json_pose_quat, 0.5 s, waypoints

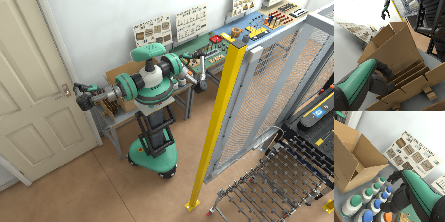R 209 -490 343, 31 15 -94, 85 39 35, 65, tips 15 7 124, 24 87 125, 6 87 125, -10 40 66, -21 39 60. L 412 310 222, -1 -23 -97, -1 97 -23, 12, tips 15 -33 124, 23 -61 126, 7 -60 125, -10 -40 66, -21 -39 59. Base. Camera -1105 673 1765, 51 -38 -78, -59 -81 1
{"right": {"position": [0.209, -0.490, 0.343], "rotation": [0.093, 0.531, 0.829, 0.150], "gripper": 0.065, "thumb": [0.015, 0.007, 0.124], "index": [0.024, 0.087, 0.125], "middle": [0.006, 0.087, 0.125], "ring": [-0.010, 0.040, 0.066], "little": [-0.021, 0.039, 0.060]}, "left": {"position": [0.412, 0.310, 0.222], "rotation": [0.006, 0.004, -0.993, 0.117], "gripper": 0.012, "thumb": [0.015, -0.033, 0.124], "index": [0.023, -0.061, 0.126], "middle": [0.007, -0.060, 0.125], "ring": [-0.010, -0.040, 0.066], "little": [-0.021, -0.039, 0.059]}, "base": [0.000, 0.000, 0.000]}

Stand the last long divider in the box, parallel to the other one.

{"right": {"index": [0.024, 0.086, 0.125], "middle": [0.006, 0.088, 0.125]}, "left": {"position": [0.412, 0.295, 0.127], "rotation": [0.003, 0.004, -0.993, 0.114], "thumb": [0.015, -0.034, 0.124], "index": [0.024, -0.060, 0.125], "ring": [-0.010, -0.040, 0.067], "little": [-0.021, -0.039, 0.060]}}
